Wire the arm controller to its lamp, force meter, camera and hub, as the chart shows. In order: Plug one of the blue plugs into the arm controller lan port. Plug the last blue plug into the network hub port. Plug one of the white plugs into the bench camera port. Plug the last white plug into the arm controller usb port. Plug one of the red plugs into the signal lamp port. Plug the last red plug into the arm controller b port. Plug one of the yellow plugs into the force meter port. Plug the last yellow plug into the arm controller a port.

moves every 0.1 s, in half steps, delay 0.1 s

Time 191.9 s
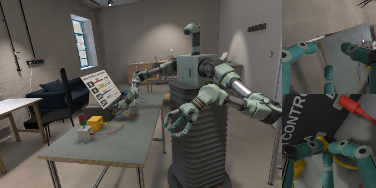C516 R437631559430570514568572486010t500480647i509502642m491502642e491566616 L527596411422562489439421491046t500531647i526485646m473485646e639585416

R500498503t500498500i512510505m488511505
R498498503i514512506m486512506
Ri515514506m484514506
Ri506505502m494504502
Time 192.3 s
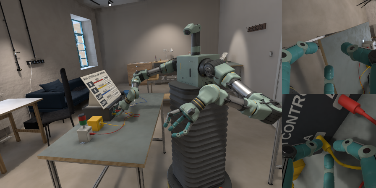C516 R437631559430570514569571486026t500479647i518511647m482511647e491566616 L528596411422562489439421491046t500531647i526485646m473485646e639585416

Ri499499499m501499499
hold
Ri497497499
hold
R503494502t500491500i507503500m493503500
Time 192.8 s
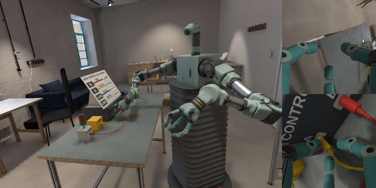C516 R437631559430570514569572486029t500478647i519511647m481512647e491566616 L528596411422562489439421491046t500531647i526485646m473485646e639585416

R503490502
R504482501i507504500m494503500
R507474501i503502500m497502500
R516458500
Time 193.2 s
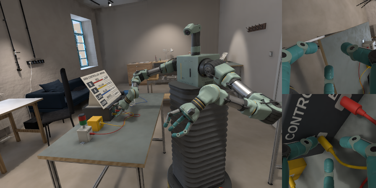C516 R437629559430570514568572486044t500470647i526515647m474515647e491565616 L528596411422562489439421491046t500531647i526485646m473485646e639585416

R528442499
R543424501
R558410500500500503500
R574402502e492440507
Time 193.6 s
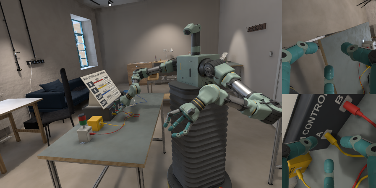C516 R442620559430570514568572486045t500469647i526515647m474515647e490561618 L528596411422562489439421491046t500531647i526485646m473485646e639585416

R586400507501502506500
R595400511501502506500
R600402515502502507500
R594408516
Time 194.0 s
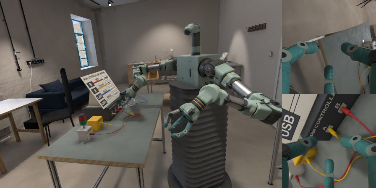C516 R456603559428568514566574486045t500469647i526515647m474515647e489551619 L528596411422562489439421491046t500531647i526485646m473485646e639585416

R584420515503502505500
R567436515502502504500
R550452511
R532470508
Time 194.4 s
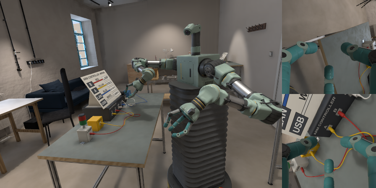C516 R469591561425565515564576487045t500469647i526515647m474515647e489535616 L528596411422562489439421491046t500531647i526485646m473485646e639585416

R516484505502500501500
hold
R503496502
hold
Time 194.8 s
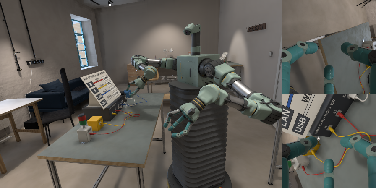C516 R472588561425565515563576487045t500469647i526515647m474515647e489529614 L528596411422562489439421491046t500531647i526485646m473485646e639585416

hold
hold
hold
hold
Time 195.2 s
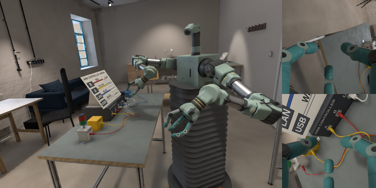C516 R472588561425565515563576487045t500469647i526515647m474515647e489529614 L528596411422562489439421491046t500531647i526485646m473485646e639585416

hold
hold
hold
hold
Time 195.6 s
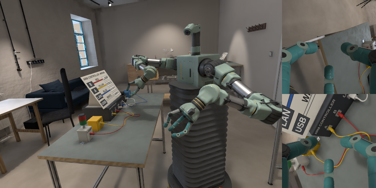C516 R472588561425565515563576487045t500469647i526515647m474515647e489529614 L528596411422562489439421491046t500531647i526485646m473485646e639585416

done
